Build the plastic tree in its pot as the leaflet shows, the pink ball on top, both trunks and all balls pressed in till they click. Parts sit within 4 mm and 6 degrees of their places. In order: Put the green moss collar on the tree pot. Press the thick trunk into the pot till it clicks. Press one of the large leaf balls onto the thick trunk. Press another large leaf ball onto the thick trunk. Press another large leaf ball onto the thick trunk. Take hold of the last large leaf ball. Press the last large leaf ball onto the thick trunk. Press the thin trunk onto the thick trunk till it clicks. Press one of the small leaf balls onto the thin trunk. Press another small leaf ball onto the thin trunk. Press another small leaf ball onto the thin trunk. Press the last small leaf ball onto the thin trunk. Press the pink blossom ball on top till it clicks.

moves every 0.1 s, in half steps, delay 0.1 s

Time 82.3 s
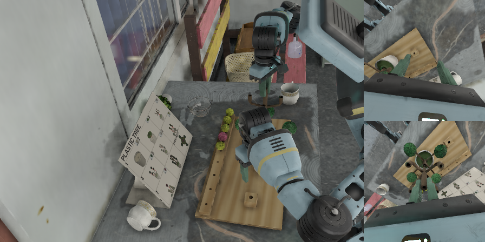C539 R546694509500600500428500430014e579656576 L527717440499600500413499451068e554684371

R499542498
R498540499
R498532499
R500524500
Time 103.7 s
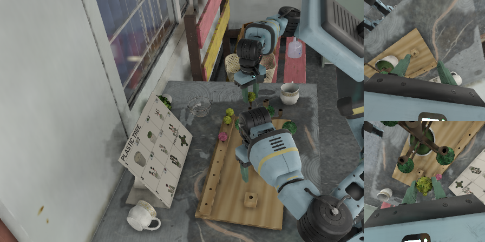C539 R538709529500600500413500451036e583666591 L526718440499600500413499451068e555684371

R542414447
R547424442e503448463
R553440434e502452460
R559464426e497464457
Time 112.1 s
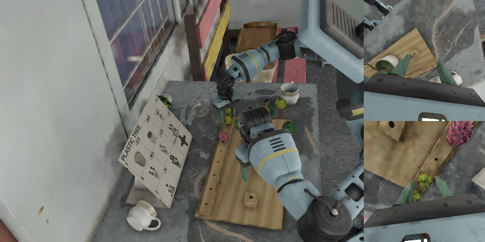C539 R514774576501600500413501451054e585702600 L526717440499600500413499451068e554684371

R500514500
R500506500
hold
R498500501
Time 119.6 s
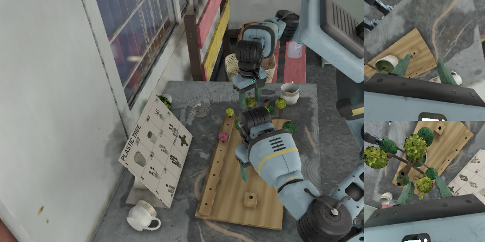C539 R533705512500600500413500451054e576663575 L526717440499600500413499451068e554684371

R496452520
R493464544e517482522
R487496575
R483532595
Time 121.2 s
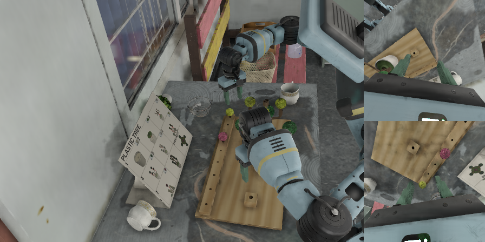C539 R521745571500600500413500451054e590688607 L526717440499600500413499451068e554684371

R489580574
R491578572
R492562555
R494542535
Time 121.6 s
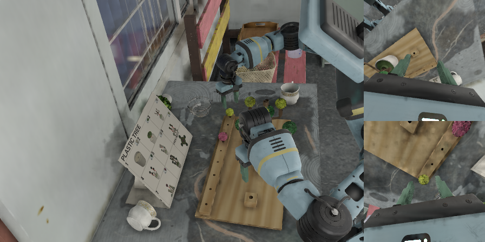C539 R519762587501600500413500451054e592696609 L526717440499600500413499451068e554684371

R495522516
hold
hold
R500500500
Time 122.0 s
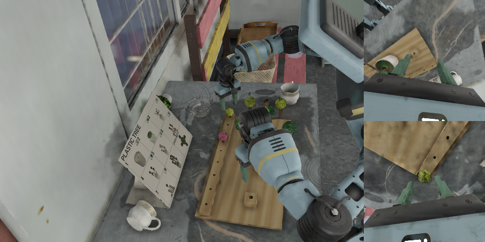C539 R518766590500600500413500451054e592698609 L526717440499600500413499451068e554684371

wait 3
R500510500
R500522500
R499538498
R499548498
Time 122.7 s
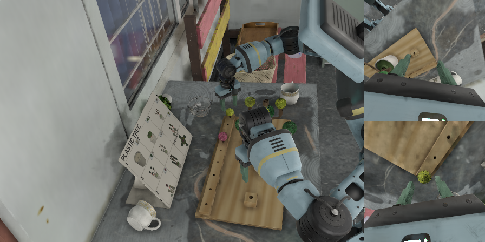C539 R518769590500600500413500451054e591700608 L526717440499600500413499451068e554684371

R502542499
R502528501e497506497
R500514500
hold
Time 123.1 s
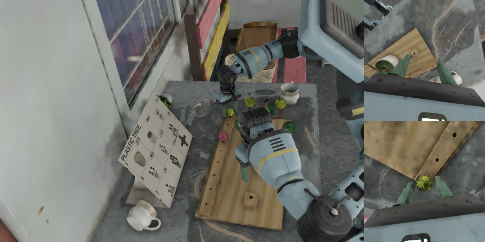C539 R518777590500600500413500451054e591702607 L526717440499600500413499451068e554684371

R500502500
R500502500
hold
R500500500
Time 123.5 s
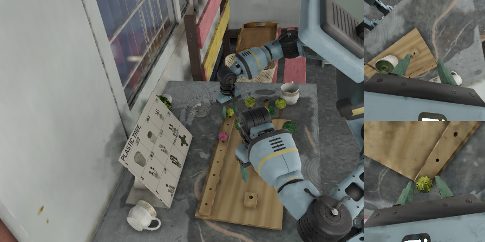C539 R518777590500600500413500451054e591702607 L526717440499600500413499451068e554684371

hold
hold
R500500500500500500471
hold
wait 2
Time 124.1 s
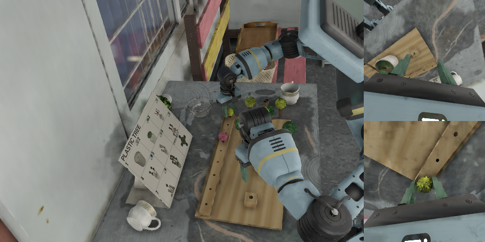C539 R518777590500600500413500451037e591702607 L526717440499600500413499451068e554684371

hold
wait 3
R502480499
R504458499
R507434489
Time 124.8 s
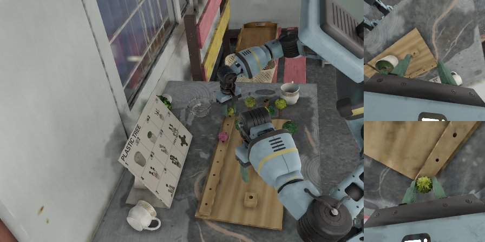C539 R518773590500600500413500451036e591700608 L526717440499600500413499451068e554684371

R511422476
R518416457
R526418440
R528420433
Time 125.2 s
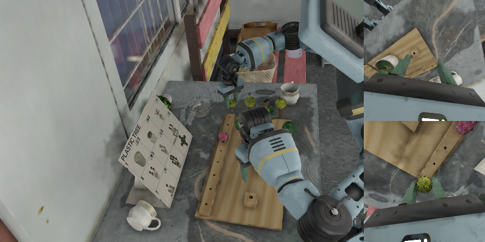C539 R522756581500600500413500451036e593692610 L526717440499600500413499451068e554684371

R528420433
R528416433
R528416433e495452491
R529418430 Le500496500
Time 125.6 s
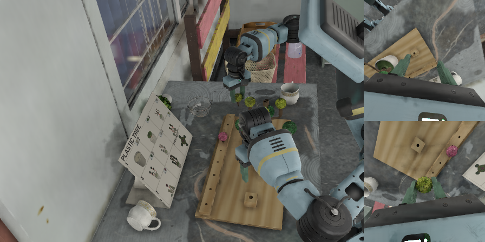C539 R528740569500600500413500451036e593686610 L526717440499600500413499451068e554684371

R531420432
R530418432
R528420433
R528418433
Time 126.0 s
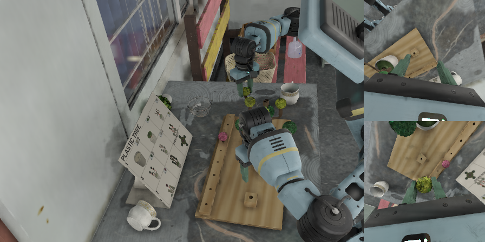C539 R536720553500600500413500451036e591674605 L527717440499600500413499451068e555684371

R529420430
R532426427
R535434424
R537444422e485456459
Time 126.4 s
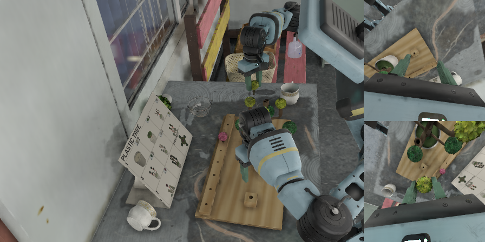C539 R543704537500600500413500451036e588665598 L526717440499600500413499451068e555684371

R536452420e486456454
R530462432
R519478454
R509488476
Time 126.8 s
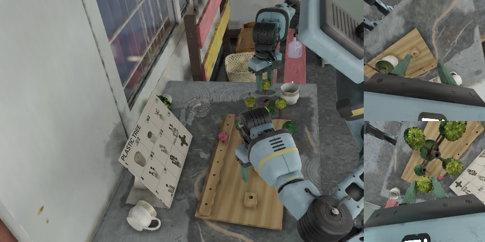C539 R550696523500600500413500451036e585657589 L527717439499600500413499451068e555684371

R502496493
hold
R500500500
hold
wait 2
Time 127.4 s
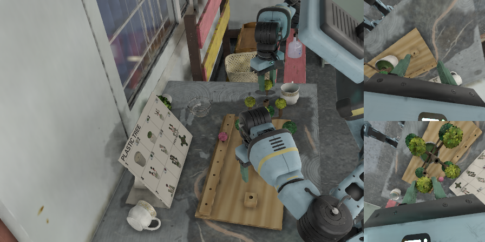C539 R550695522500600500413500451036e585657589 L526717440499600500413499451068e555684371

R499510498
R499520498
R499526498
R502526499
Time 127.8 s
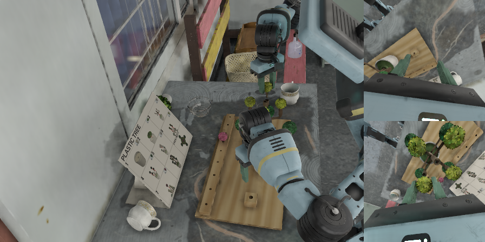C539 R550699522500600500413500451036e585659589 L526717440499600500413499451068e555684371

R502520499
R500514500
R500508500
hold
